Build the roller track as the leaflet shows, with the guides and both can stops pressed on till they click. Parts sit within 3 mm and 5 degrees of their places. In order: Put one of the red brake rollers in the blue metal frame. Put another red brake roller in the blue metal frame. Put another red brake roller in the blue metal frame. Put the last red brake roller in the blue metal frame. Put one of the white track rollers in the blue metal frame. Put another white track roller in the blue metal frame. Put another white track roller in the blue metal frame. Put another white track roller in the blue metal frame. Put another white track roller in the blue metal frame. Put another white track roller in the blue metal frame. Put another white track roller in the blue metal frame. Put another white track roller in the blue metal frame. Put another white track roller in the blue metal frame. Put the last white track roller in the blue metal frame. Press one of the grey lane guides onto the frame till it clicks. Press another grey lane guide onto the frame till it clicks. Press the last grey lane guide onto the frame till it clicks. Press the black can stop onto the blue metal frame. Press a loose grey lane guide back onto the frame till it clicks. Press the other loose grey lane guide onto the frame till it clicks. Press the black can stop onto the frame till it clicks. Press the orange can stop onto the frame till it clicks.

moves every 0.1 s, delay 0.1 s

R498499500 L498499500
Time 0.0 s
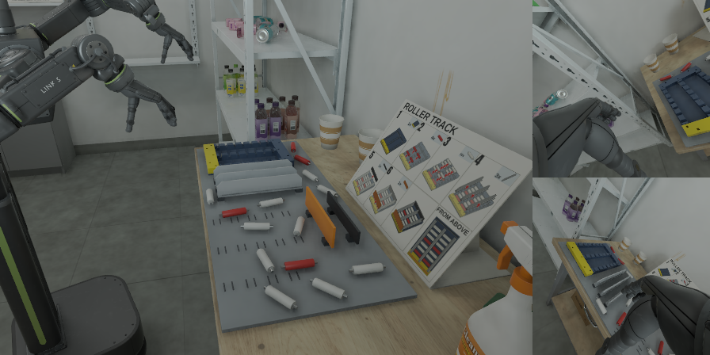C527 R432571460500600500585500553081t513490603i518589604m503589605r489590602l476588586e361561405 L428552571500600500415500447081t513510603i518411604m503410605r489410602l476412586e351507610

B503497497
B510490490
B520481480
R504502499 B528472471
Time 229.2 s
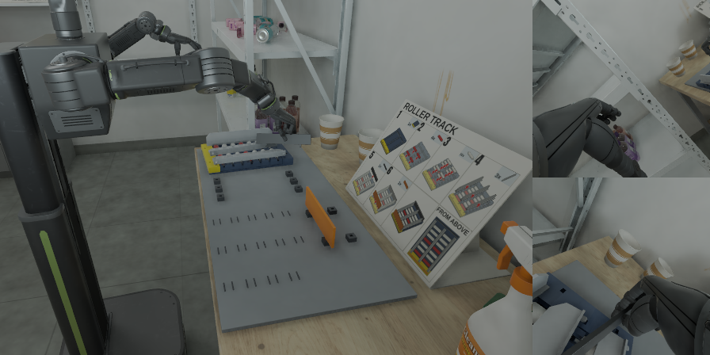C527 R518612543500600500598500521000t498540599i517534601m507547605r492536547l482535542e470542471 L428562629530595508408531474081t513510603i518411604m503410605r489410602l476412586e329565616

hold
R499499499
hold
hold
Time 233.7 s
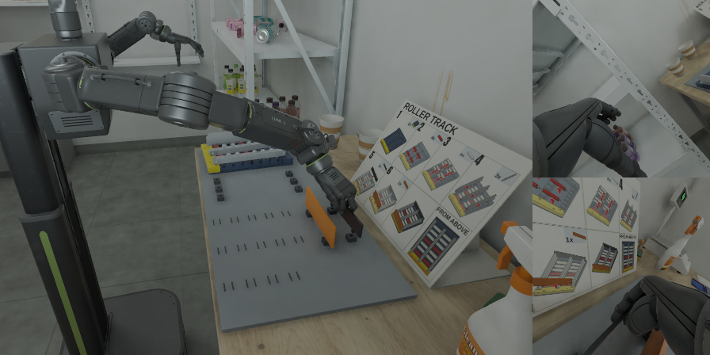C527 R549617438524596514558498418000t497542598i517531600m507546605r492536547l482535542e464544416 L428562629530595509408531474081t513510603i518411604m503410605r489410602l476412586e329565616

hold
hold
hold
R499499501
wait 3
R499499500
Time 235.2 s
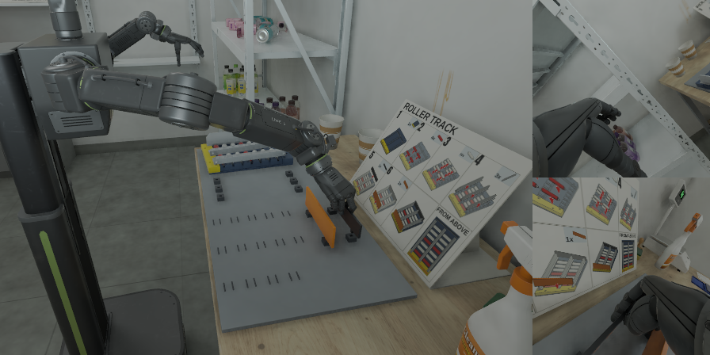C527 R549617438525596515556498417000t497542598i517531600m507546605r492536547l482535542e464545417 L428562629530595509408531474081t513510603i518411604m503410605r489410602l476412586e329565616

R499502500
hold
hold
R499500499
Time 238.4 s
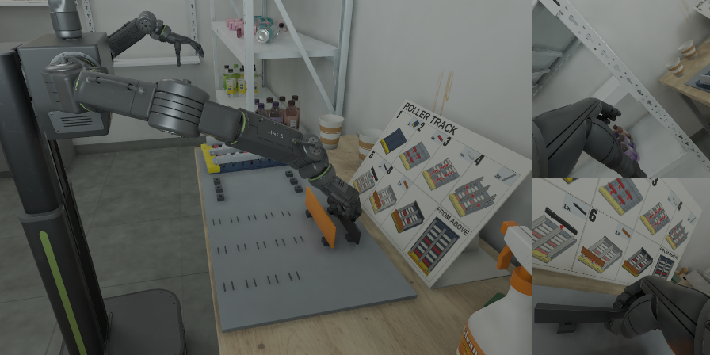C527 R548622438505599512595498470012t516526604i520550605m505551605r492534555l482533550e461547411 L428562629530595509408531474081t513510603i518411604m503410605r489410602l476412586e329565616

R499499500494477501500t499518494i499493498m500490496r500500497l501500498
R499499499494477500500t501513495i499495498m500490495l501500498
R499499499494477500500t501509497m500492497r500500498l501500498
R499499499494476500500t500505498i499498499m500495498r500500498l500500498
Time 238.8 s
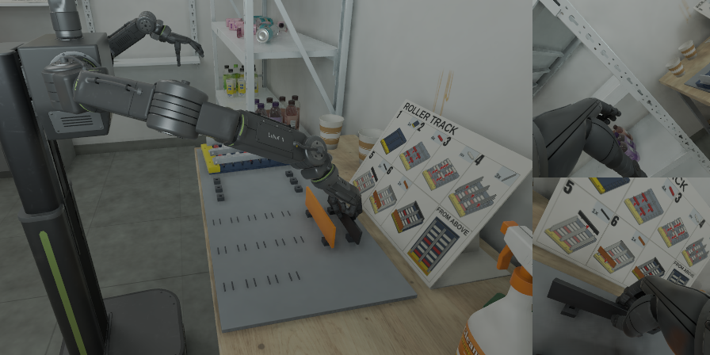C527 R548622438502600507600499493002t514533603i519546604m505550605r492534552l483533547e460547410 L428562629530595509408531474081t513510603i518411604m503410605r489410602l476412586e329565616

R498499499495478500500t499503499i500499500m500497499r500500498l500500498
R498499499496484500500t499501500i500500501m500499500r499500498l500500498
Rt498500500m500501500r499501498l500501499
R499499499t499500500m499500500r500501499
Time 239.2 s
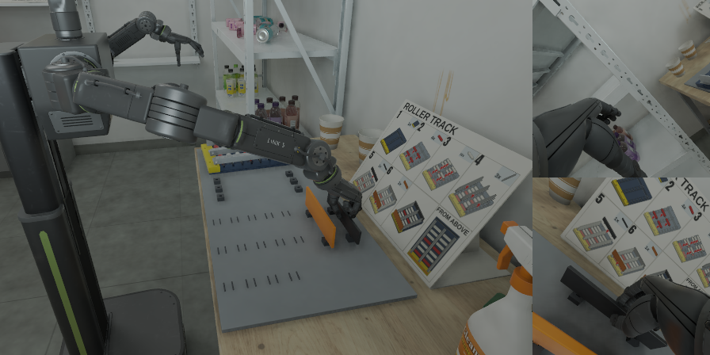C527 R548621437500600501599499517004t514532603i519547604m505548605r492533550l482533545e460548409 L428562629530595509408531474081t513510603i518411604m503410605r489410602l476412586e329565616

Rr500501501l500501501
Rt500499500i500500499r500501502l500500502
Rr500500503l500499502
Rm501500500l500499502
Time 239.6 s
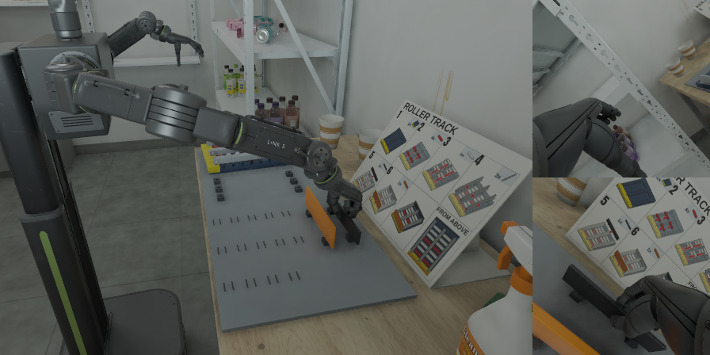C527 R548621437500600500598500520005t514531604i519548605m504549605r492535550l482534545e460549409 L428562629530595509408531474081t513510603i518411604m503410605r489410602l476412586e329565616

Rt499499501i500502501m501502501r500500502
Rt499500500l500500502
Rm500501500r500500501 Li501500500r500507501l500501501
Lm501500500r500532497l501517506
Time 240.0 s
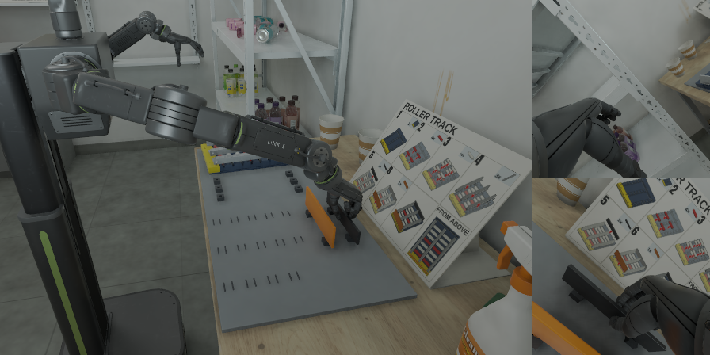C527 R548621437500600500598500520008t513530604i519550605m505550605r492534553l482533548e460549409 L428562629530595509408531474081t513510603i518411604m503410605r489410602l476412586e329565616

Li502500500m502500500r501553476l505543499
Lr502545460l506552476
Lr501521460l504533460
hold
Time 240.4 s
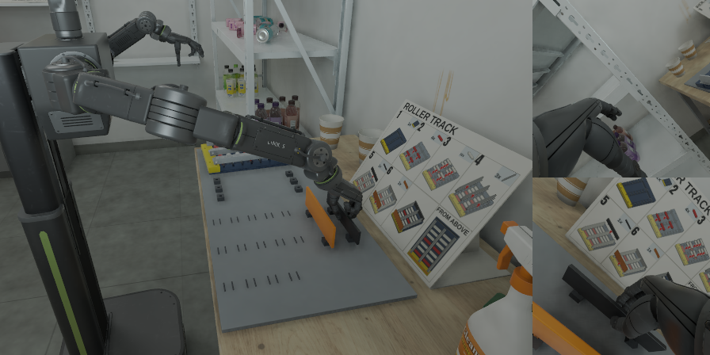C527 R548621437500600500598500520007t513530604i519550605m505550605r492534553l482533549e460549409 L428562629530595509408531474081t513510603i520411604m505410605r491466571l482465574e329565616

Lr500500494l500499485
Lr500500498l500500496
Rt500499500i500501500m500501500 L502500494500503501500t500495501i500508501m500506500r500499498l500500498
Rt500495500i501504500m500504500r500500501l501500501 L508501485500508501500t500489501i500514501m500511500
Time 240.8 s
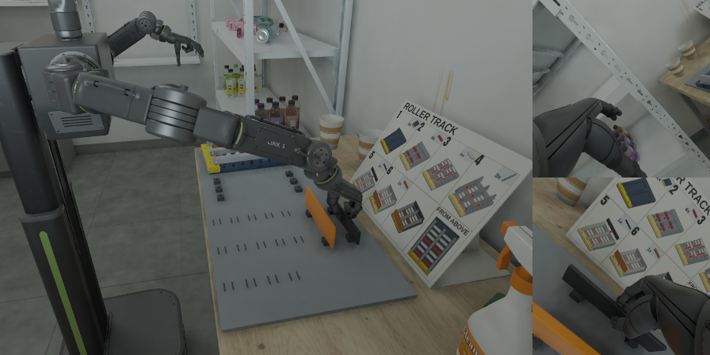C527 R548621437500600500598500520008t513530604i519550605m505550605r492534553l482533549e460549409 L428562629530595509408531474081t513510603i520412604m505411605r491467557l482467551e329565616

R499494500t500492501i501507500m500508501r500500502 L517502471499514502500t500491501i500508500m500512500
R499487499t500491501i500508500m500508501l500500501e499491497 L525503457499521503500t500495500i500504500m500505500e519484514
R499474499i500505500m500505500e497486495 L532504445499526504500t500495500i500502500m500504500e528477519
R499460499t500497500e495480493 L537504437500530505500t500491501i500505501m500504500r500500499
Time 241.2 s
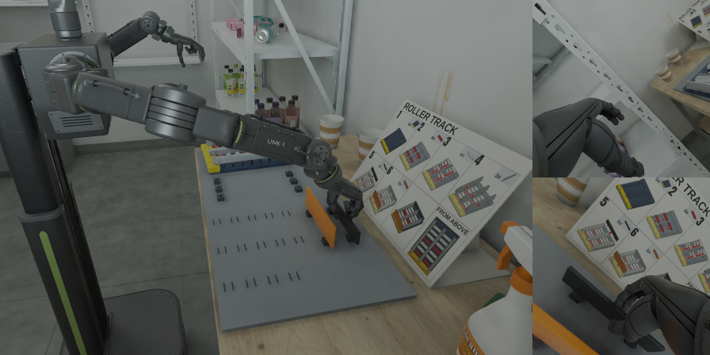C527 R548620437500600500598500520021t513523604i520556605m505557606r492534555l482533549e460548409 L433563621528596504405529486065t513500605i520423605m505422605r491466556l482467550e332562619

R497448502501498498500 L539505433500533505500t500498500i500501500m500502500
R492439503501497495500 L540505430500534505500t500494500i500503500m500503500
R483438507502495490500 L540506429500534505500t500502499i500499499m500499500
R472442513504492485500 L541507429501534505500i500499500m500499500
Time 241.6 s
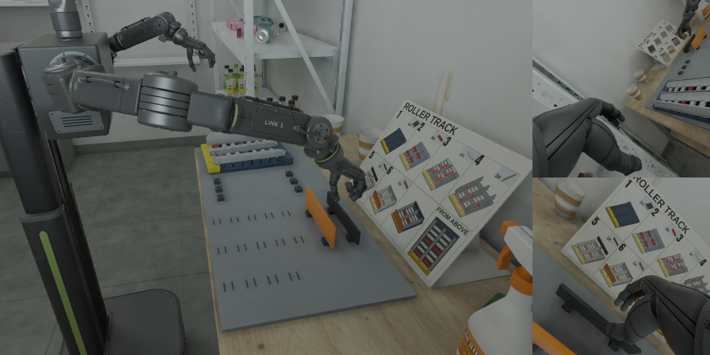C527 R547603438504600501598496522026t513520604i520559605m505559605r492534555l482533550e455539403 L447565598521598495406522524055t513494605i520427606m505426605r491466555l482467550e350546627

R461452519506490482500 L542509429502534504500t500503500m500499500r500500501e576447504
R451464525507489480500 L544511430502534504500
R445474529508488479500 L545514431502534503500
R442481532509488479500 L546517430503534503500
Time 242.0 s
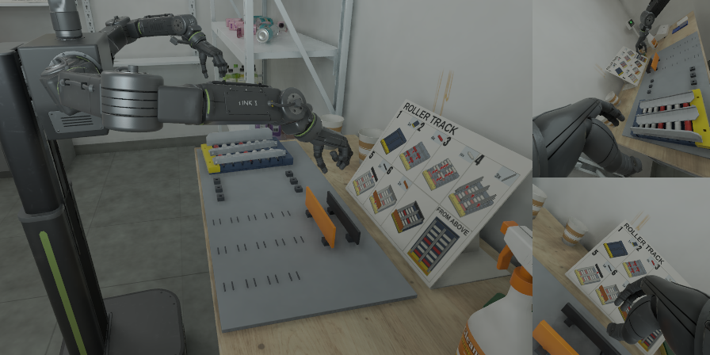C527 R536588444524597507592475530026t513520604i520559605m505559605r492534555l482533550e442539390 L460568575512599491420515558059t513497605i520425606m505425605r491466556l482467550e375530627

R441483534510487479500 L546519430503534503500e595483470
R441484534511487479500 L546520431503534502500e594495462
R441485534512487480500 L545524433503534502500e589506456
R441487534512487480500 L544530435503532501500e584518450
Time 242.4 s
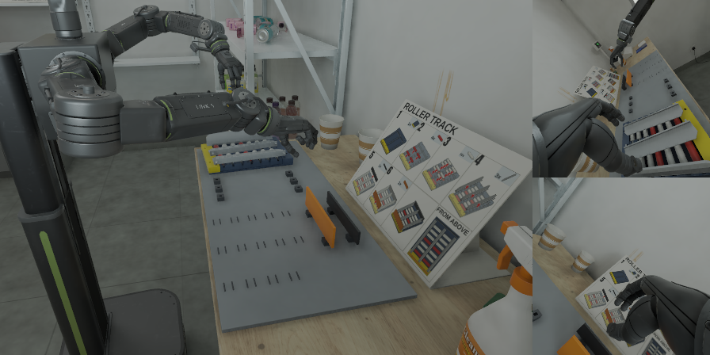C527 R521583453542589518581454537026t513520604i520559605m505559605r492534555l482533550e432544383 L473573556505600492443510582059t513496605i520425606m505425605r491466556l482467550e397526620

R441488533512487481500 L540540441503525500500e572525450
R443489532512488482500 L533553449e557531455
R449489529511489485500 L524561461500507499500e540533465
R457491525510491488500 L514563475
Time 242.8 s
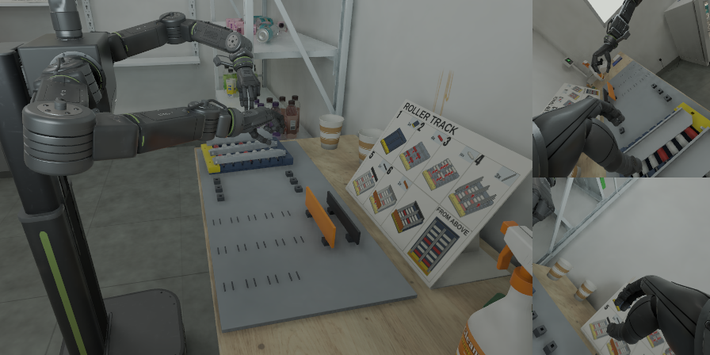C527 R503579464557575534563434540026t513520604i520559605m505559605r492534555l482533550e422547379 L487585537501600495470505595059t513496605i520425606m505425605r491466556l482467550e422532605

R470493518507493492500 L507557487
R482496511505495495500 L503546495
L501531498
R496499502 L500517500
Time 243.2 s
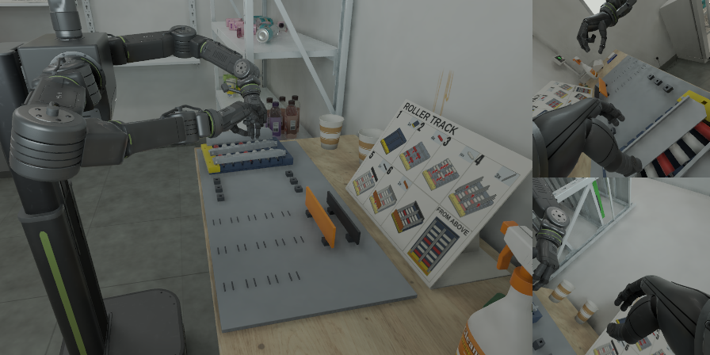C527 R493576471562564546552423538026t513520604i520559605m505559605r492534555l482533550e419549378 L491605530501600494472506596059t513496605i520425606m505425605r491466556l482467550e429544598

L499507500
hold
hold
hold
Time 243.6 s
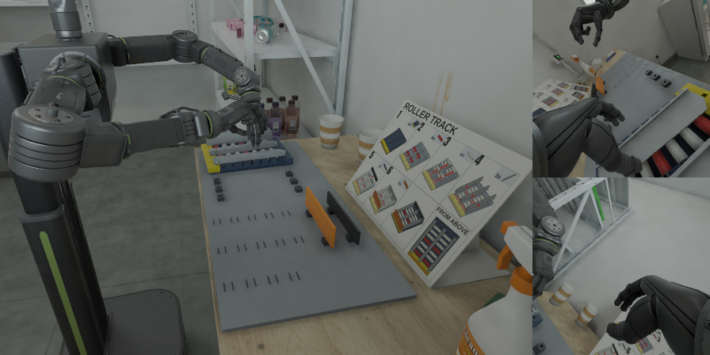C527 R492576471562563547551423538026t513520604i520559605m505559605r492534555l482533550e419549377 L491608530501600494472506596059t513496605i520425606m505425605r491466556l482467550e429545598

hold
hold
R499500501 L498499501
L498498502
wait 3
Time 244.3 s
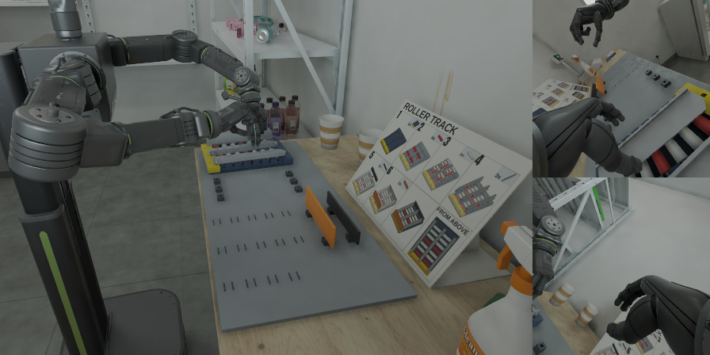C527 R492576471561564547551423538026t513520604i520559605m505559605r492534555l482533550e419549378 L491608530502600494472506596059t513496605i520425606m505425605r491466556l482467550e429545598

R498499501
hold
L498501500
L499508499
L500516498
L501521499e504512494
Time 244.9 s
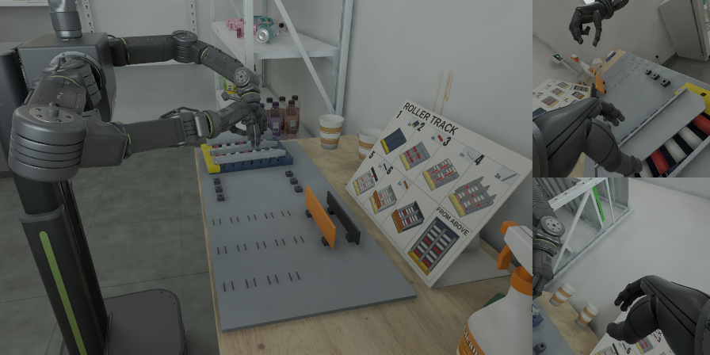C527 R492576471561564547551423538026t513520604i520559605m505559605r492534555l482533550e419549378 L491610530501600494472506596059t513496605i520425606m505425605r491466556l482467550e429547598

L501523500e505512493
L499522500
L499519500
L498515500
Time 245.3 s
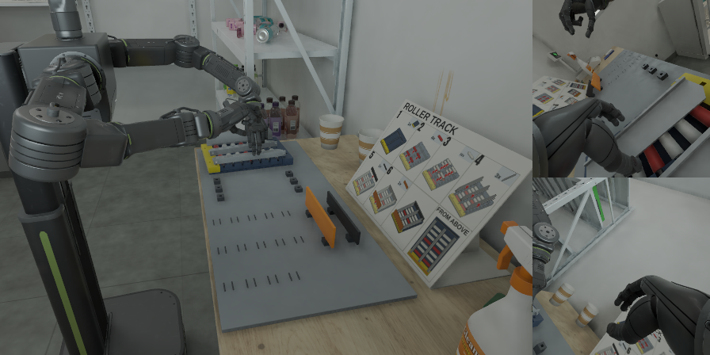C527 R492576471561564547551423538026t513520604i520559605m505559605r492534555l482533550e419549378 L492617530501600494472506596059t513496605i520425606m505425605r491466556l482467550e430549596

L498511501
L499506501
L499503501
hold
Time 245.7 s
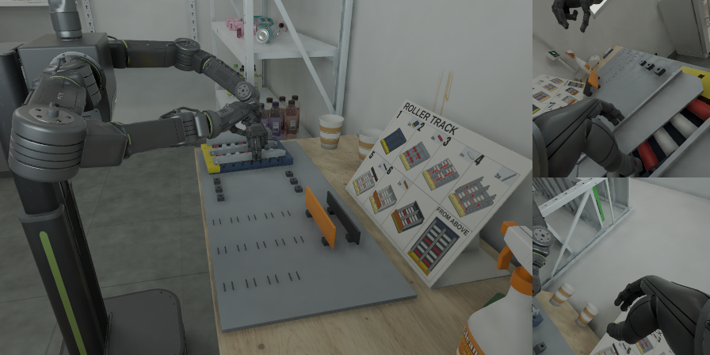C527 R492576471561564547551423538026t513520604i520559605m505559605r492534555l482533550e419549378 L492621530501600494472506596059t513496605i520425606m505425605r491466556l482467550e430552596

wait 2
Lt500498500i500502500m500503500
Lt500496500i500504500m500505500
Lt500496500m500505500
Lt500496500i500504500m500505500
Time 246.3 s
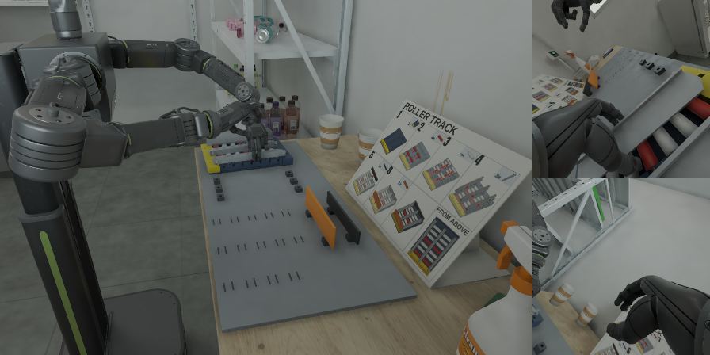C527 R492576471561564547551423538026t513520604i520559605m505559605r492534555l482533550e419549378 L492621530501600494472506596053t513494605i520428606m505428605r491466556l482467550e430552596

Lt500496500i500504500m500505500
Lt500496500i500504500m500505500
Lt500496500i500505500m500505500
Lt500496500i500505500m500505500
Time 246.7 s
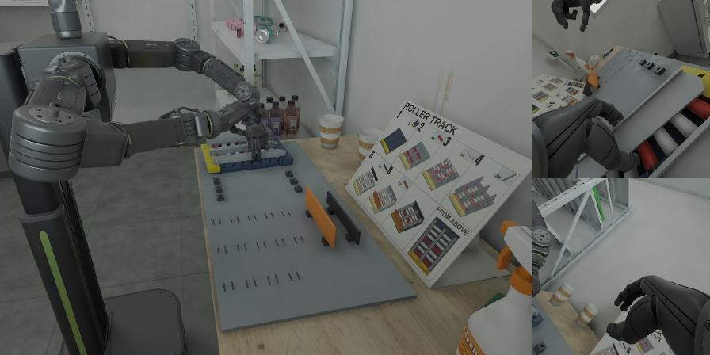C527 R492576471561564547551423538026t513520604i520559605m505559605r492534555l482533550e419549378 L492621530501600494472506596045t513490605i520432606m505433605r491466556l482467550e430552596

Lt500501500i500505500m500500499
Lt500498500i500501500m500502500
Lt500491499i500503499m500504499r500500498l501500499
Lt501484498i499506499m500507499l501500498
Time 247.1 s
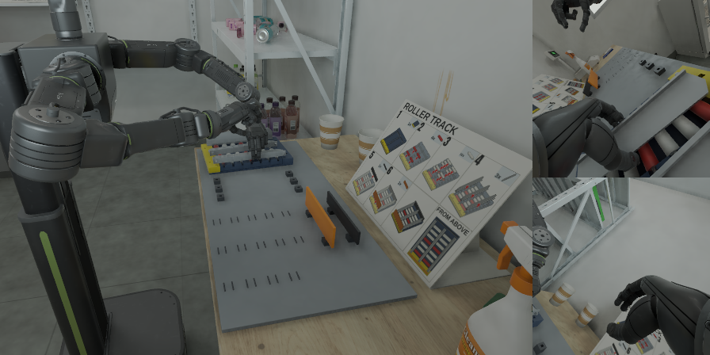C527 R492576471561564547551423538026t513520604i520559605m505559605r492534555l482533550e419549378 L492621530502600494472506596042t513490605i520436606m505435605r491466556l482467550e430552596

Lt501484498i499507499m500508498r500500497
Lt501484498i499508499m500509498l501500498
Lr500500498l501500498
Lt501484497r500500498l500500498
Lr500500498l500500498
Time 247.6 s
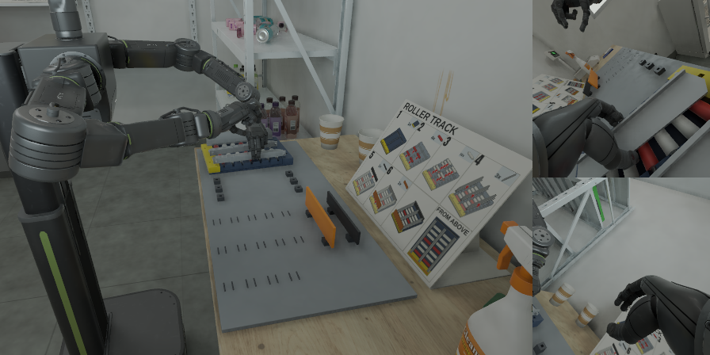C527 R492576471561564547551423538026t513520604i520559605m505559605r492534555l482533550e419549378 L492621530501600494472506596039t513488605i520436605m505436605r492466552l483467547e430552596

hold
Lr500500498l500500498
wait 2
L498498501r500499498l500499499
L499496501
L499494501
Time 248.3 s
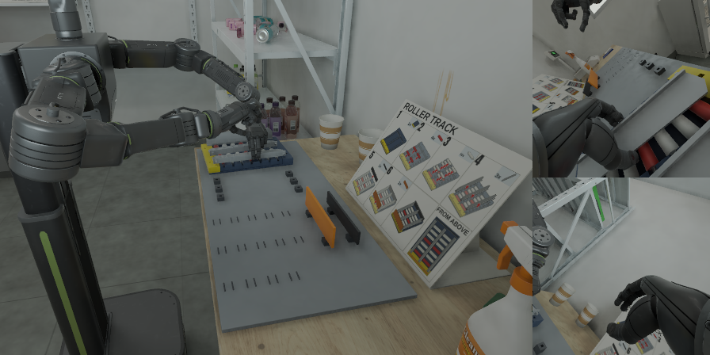C527 R492576471561564547551423538026t513520604i520559605m505559605r492534555l482533550e419549378 L491621530501600494472506596039t513488605i520436605m505436605r492466548l482466544e430552596

L499492500
L498489500
L498486500
L499483501
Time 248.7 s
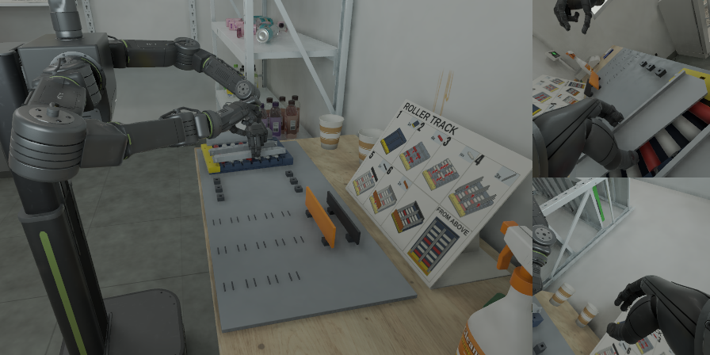C527 R492576471561564547551423538026t513520604i520559605m505559605r492534555l482533550e419549378 L492619530502600494472506596039t513488605i520436605m505436605r492465548l482466543e430551596

L499481501
L499480501
L498480501
L498481501
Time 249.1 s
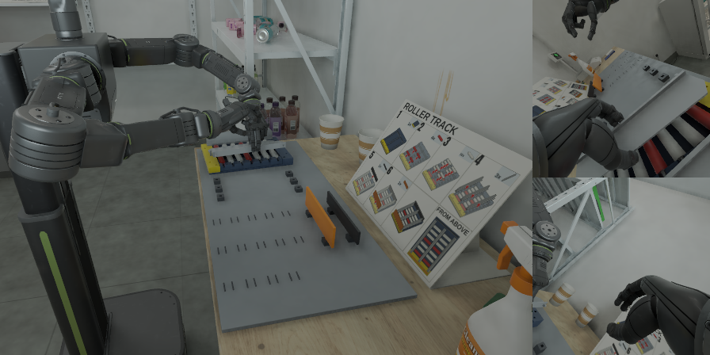C527 R492576471561564547551423538026t513520604i520559605m505559605r492534555l482533550e419549378 L492612530502600494472506596039t513488605i520436605m505436605r492465548l482466543e429547597

L498483500e500489500
L498488500
hold
hold
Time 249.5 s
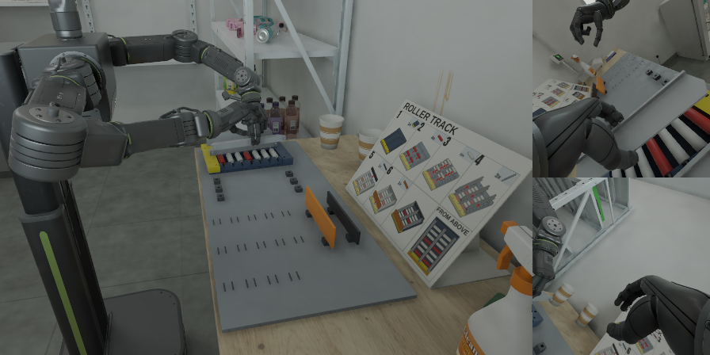C527 R492576471561564547551423538026t513520604i520559605m505559605r492534555l482533550e419549378 L491608530502600494472506596039t513488605i520436605m505436605r492465548l482466543e429545598

hold
L499499501
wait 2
L499488501
L499479501501498500500t502484498m499509498r500499499l500499499
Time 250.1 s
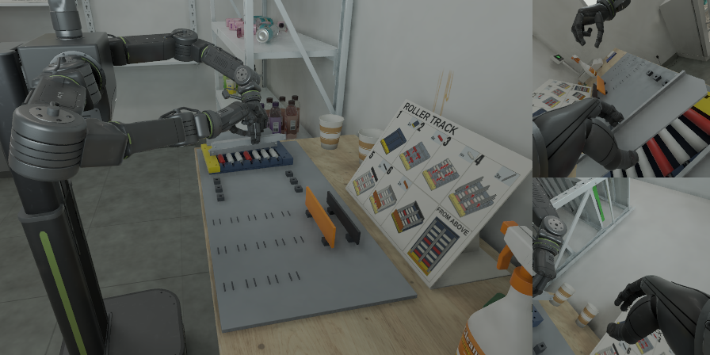C527 R492576471561564547551423538026t513520604i520559605m505559605r492534555l482533550e419548378 L491607530501600494472506596039t513488605i520436605m505436605r492465548l482466543e429544598

L499477501502491501500
L498482500504484502500
L498487500505479503500e499464494
L498489500506477503500
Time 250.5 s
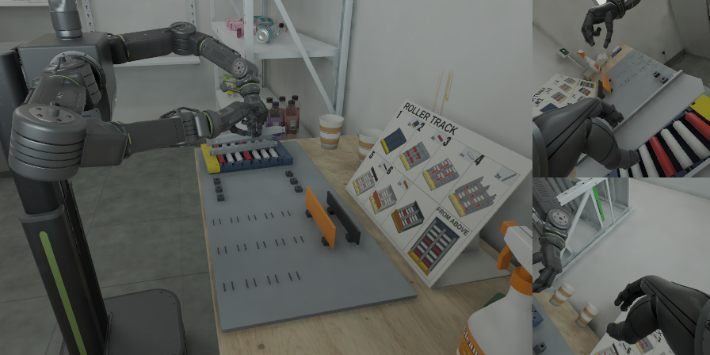C527 R492576471561564547551423538026t513520604i520559605m505559605r492534555l482533550e419548378 L491601530501600497462503592039t514488605i519436605m505436605r492465547l482465542e428539598

L499490501506476503500
L499491501506475504500
L499491502505475504500
L499491503505475505500e501469480
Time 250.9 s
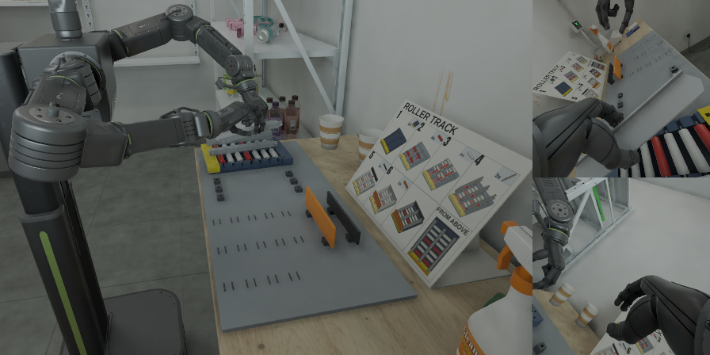C527 R492576471561564547551423538026t513520604i520559605m505559605r492534555l482533550e419549378 L491598530496600503438495579039t514488605i519436605m505436605r492465547l482465542e428526594

L499492503505476505500t500484497i500508499m500508498r500499500e501479485
L499492503505475505500e501488489
L499492504504475505500e501492492
L499493504504475505500e502492490
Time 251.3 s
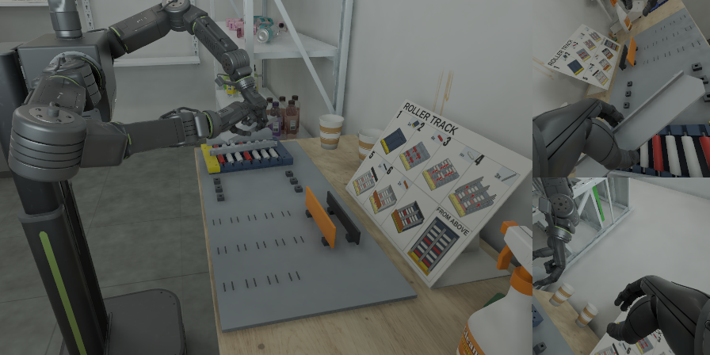C527 R492576471561564547551423538026t513520604i520559605m505559605r492534555l482533550e419549378 L491596531489599507420487558039t514488605i520436606m505436605r492464547l482465542e429517589

L498493504503475506500e502495492
R498499502 L498493505503475506500e503497493
R497500508 L498494506502475506500e502496492
R496501517501499499500 L498495507502476507500t499484497e502494490
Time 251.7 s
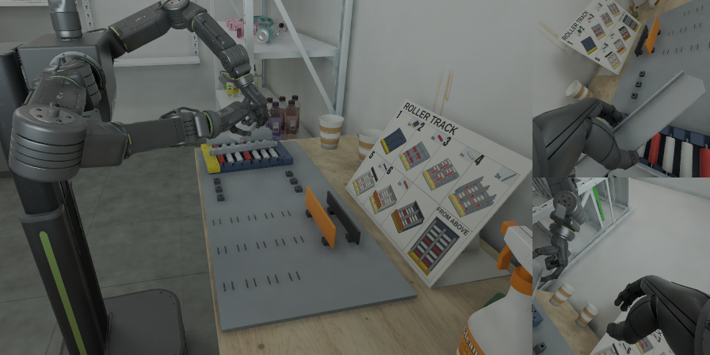C527 R492576472562563547551423538026t513520604i520559605m505559605r492534555l482533550e420548378 L491594532480598506407479530039t514488605i520436606m505436605r492464547l482465542e429515586

R494502527501498498500 L498496507501476507500
R492503535502497497500 L498496508501476507500
R491504539503496496500 L498496508500475507500
R490504541503496496500 L498496508500475507500e503503497
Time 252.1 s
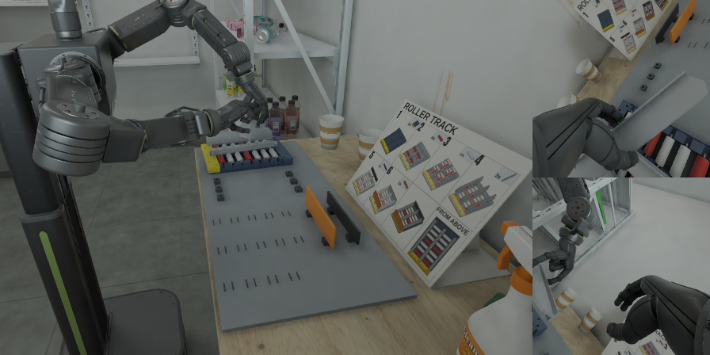C527 R491577480562561549549421538026t513520604i520559605m505559605r492534555l482533550e427548381 L490593534472596501404472507039t512488604i520436606m505436605r492464547l482465542e429513583

R489504542503496496500 L497497509500475507500e503505500
R489503542503496496500 L497497509499476506500
R489503542503496496500e543501534 L497498510499476506500
R490504542503496496500e541503536 L497498509498476506500
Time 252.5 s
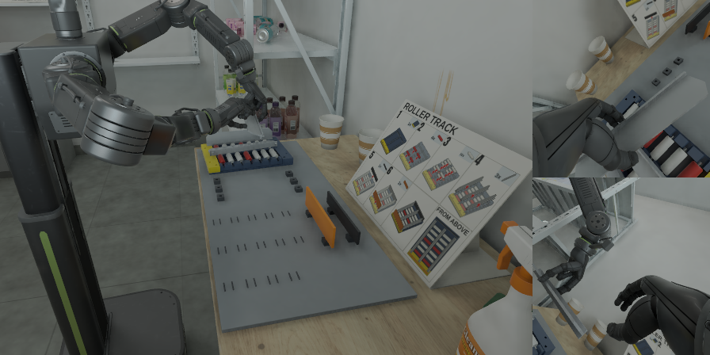C527 R488578493562557554543418537026t513520604i520559605m505559605r492534555l482533550e441548389 L490592536466594492408465481039t512488604i520436606m505436605r492464547l482465542e430513583

R490504541504496496500e538505537 L497499509498476507500
R490504541504496497500 L497499509497475506500
R492505541503496497500 L497499510497475506500
R494507541503496497500 L496499510496475506500
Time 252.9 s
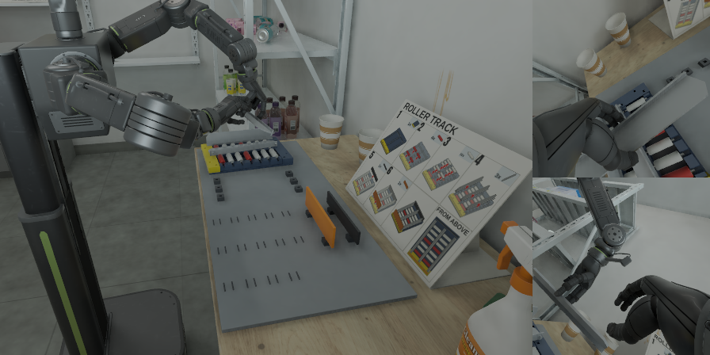C527 R486580506562552559538415535026t513520604i520559605m505559605r492534555l482533550e453550400 L489592539463591479420458458039t512488604i520436606m505436605r492464547l482465542e430514582

R497511541e526513543 L496500510496476506500
R499513539e523512542 L495500509496477505500
R501513534e519509539 L496500507497484503500t502483498
R501511526e513508529
